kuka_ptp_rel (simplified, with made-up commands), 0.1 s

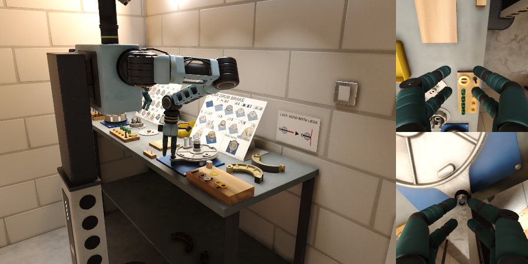R joints 88 19 -120 122 76 -61 -138, 265 -23 72, -9 5 -100, -45 -89 0, 15, tips 18 -15 131, 19 16 131, -19 16 131, -19 -15 131. L joints 82 99 -89 140 -95 85 -137, 303 335 200, 0 0 -100, -100 -2 0, 32, tips 19 24 131, 19 -24 131, -19 -24 131, -19 23 131. Torso joints 812. Base. Camera -319 -1090 527, 55 79 -29, 82 -57 0

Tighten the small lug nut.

R: PTP_REL {A1 -0.10, A2 0.13, A3 0.06, A4 0.08, A5 -0.18, A6 -0.02, A7 1.03}
R: GRIP(7.8)
R: SET_index({index_x 0.0, index_y -1.0, index_z 0.0})
R: SET_middle({middle_x 0.0, middle_y -1.0, middle_z 0.0})
